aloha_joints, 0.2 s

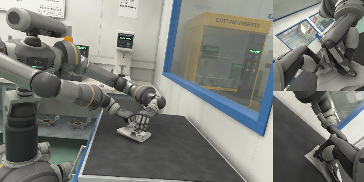R joints 98 -18 -109 79 -164 69 -82, 567 310 14, 38 18 -91, 81 40 42, 0, tips 11 52 97, 18 35 103, 2 39 104, -10 38 102, -23 40 92. L joints 67 57 -50 74 136 -72 -87, 628 271 41, 8 -50 -86, -13 85 -50, 0, tips 12 -30 105, 18 -41 105, 4 -42 106, -11 -40 103, -23 -40 91. Torso joints 192. Camera 1139 -380 383, -63 75 -20, 75 65 12
[1.164, 1.003, -0.866, 1.285, 2.377, -1.261, -1.520, 0.00, 0.012, -0.030, 0.105, 0.018, -0.041, 0.105, 0.004, -0.042, 0.106, -0.011, -0.040, 0.103, -0.023, -0.040, 0.091, 1.718, -0.319, -1.909, 1.378, -2.862, 1.199, -1.424, 0.00, 0.011, 0.052, 0.097, 0.018, 0.035, 0.103, 0.002, 0.039, 0.104, -0.010, 0.038, 0.102, -0.023, 0.040, 0.092, 0.192]

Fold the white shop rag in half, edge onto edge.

[1.153, 1.000, -0.862, 1.262, 2.377, -1.272, -1.541, 0.00, 0.018, -0.069, 0.083, 0.014, -0.020, 0.093, 0.005, -0.029, 0.099, -0.011, -0.039, 0.103, -0.023, -0.040, 0.091, 1.723, -0.318, -1.906, 1.381, -2.856, 1.201, -1.427, 0.01, 0.017, 0.068, 0.086, 0.014, 0.020, 0.094, 0.005, 0.032, 0.100, -0.010, 0.038, 0.102, -0.023, 0.040, 0.092, 0.191]
